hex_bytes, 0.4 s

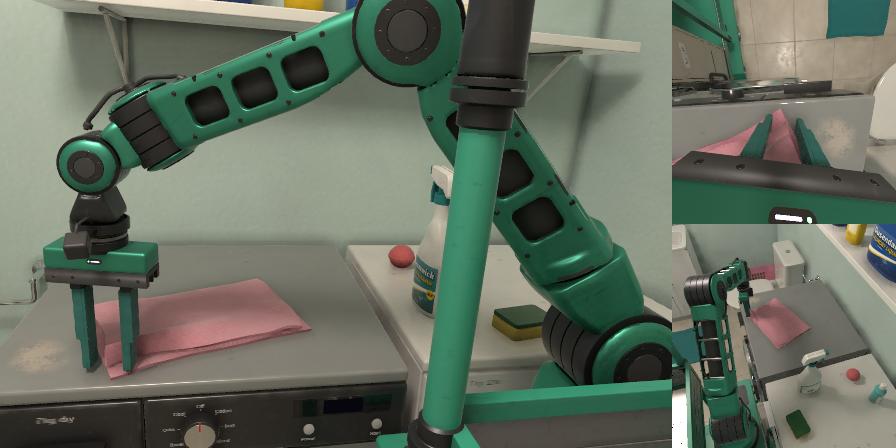R -286 393 609, 0 100 1, -100 0 1, 43. Camera 1266, 2 28 96, 100 -7 0

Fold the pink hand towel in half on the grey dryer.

8048087DE800809800960
